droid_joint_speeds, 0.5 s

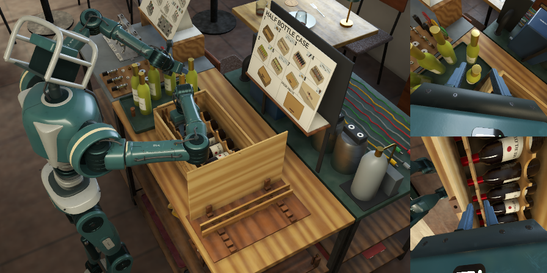R joints 87 33 -90 100 -93 88 -16, 456 -113 191, 0 0 -100, 99 -12 0, 24. L joints 113 23 -122 94 63 -70 -78, 611 153 275, 65 27 -71, 38 -93 0, 55. Torso joints 509. Base. Camera -240 -1199 1483, 41 56 -72, 81 -59 0

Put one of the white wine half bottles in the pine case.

[0.00, 0.00, 0.00, 0.00, 0.00, 0.00, 0.00, 0.78, -0.10, 0.00, -0.04, -0.03, -0.11, 0.06, 0.06, 0.50, 0.000, 0.000, 0.000, 0.000]
